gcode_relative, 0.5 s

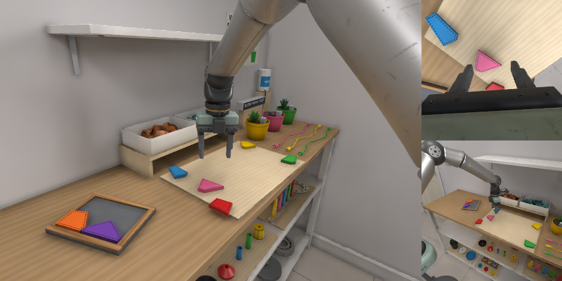R 567 -229 107, 1 0 -100, -69 -72 -1, 68. Base. Camera 178 301 401, 57 -74 -36, -79 -62 3

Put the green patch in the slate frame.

G91 G1 X-34.2 Y-97.6 Z2.0 A-0.1 B0.4 C-18.5 S68.1
